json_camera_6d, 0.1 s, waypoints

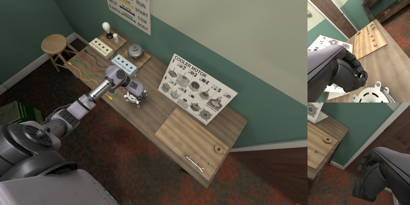R 385 502 613, 0 37 93, 75 -61 24, 8, tips 15 30 109, 22 63 109, 5 43 74, -11 40 66, -27 38 59. L -92 -30 873, 13 36 92, -90 -36 26, 16, tips 15 -32 124, 22 -62 125, 5 -64 126, -12 -43 56, -28 -40 51. Base. Head 40 69. Camera 949, 0 -36 -93
{"right": {"position": [0.385, 0.502, 0.613], "rotation": [-0.661, -0.699, 0.273, 0.750, -0.614, 0.244], "gripper": 0.008, "thumb": [0.015, 0.030, 0.109], "index": [0.022, 0.063, 0.109], "middle": [0.005, 0.043, 0.074], "ring": [-0.011, 0.040, 0.066], "little": [-0.027, 0.038, 0.059]}, "left": {"position": [-0.092, -0.030, 0.873], "rotation": [-0.425, 0.861, -0.279, -0.896, -0.358, 0.261], "gripper": 0.016, "thumb": [0.015, -0.032, 0.124], "index": [0.022, -0.062, 0.125], "middle": [0.005, -0.064, 0.126], "ring": [-0.012, -0.043, 0.056], "little": [-0.028, -0.040, 0.051]}, "base": [0.000, 0.000, 0.000], "head": [0.703, 1.199]}

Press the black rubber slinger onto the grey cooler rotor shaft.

{"right": {"position": [0.385, 0.501, 0.613], "rotation": [-0.658, -0.702, 0.275, 0.753, -0.612, 0.241], "gripper": 0.008, "thumb": [0.016, 0.030, 0.109], "index": [0.022, 0.063, 0.109], "middle": [0.005, 0.043, 0.074], "ring": [-0.011, 0.040, 0.066], "little": [-0.027, 0.038, 0.058]}, "left": {"position": [-0.117, -0.091, 0.880], "rotation": [-0.424, 0.856, -0.294, -0.900, -0.365, 0.238], "gripper": 0.001, "thumb": [0.015, -0.042, 0.121], "index": [0.022, -0.056, 0.124], "middle": [0.005, -0.058, 0.123], "ring": [-0.012, -0.043, 0.056], "little": [-0.027, -0.040, 0.051]}, "base": [0.000, 0.000, 0.000], "head": [0.695, 1.199]}
